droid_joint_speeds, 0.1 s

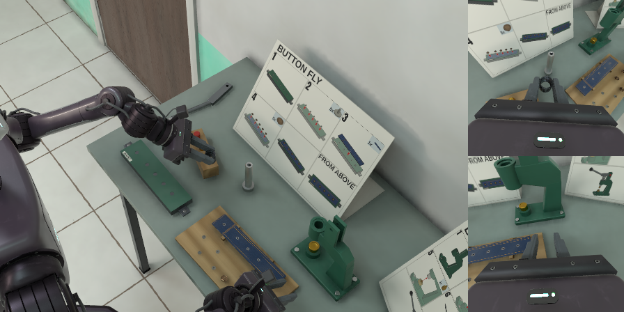R joints -3 55 -18 117 -18 -42 -114, 550 -264 76, 79 7 -61, 8 -100 0, 31. L joints 12 34 -14 117 -54 -44 -117, 551 126 131, 68 -38 -63, -49 -87 0, 26. Torso joints 712. Base. Camera 165 -725 1388, 28 52 -80, 88 -47 0

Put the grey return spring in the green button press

[-0.01, 0.00, -0.01, 0.00, 0.02, 0.01, -0.01, 0.71, 0.73, -0.60, -0.50, -0.55, -0.21, -0.24, -0.11, 1.00, 0.003, 0.000, 0.000, 0.00]
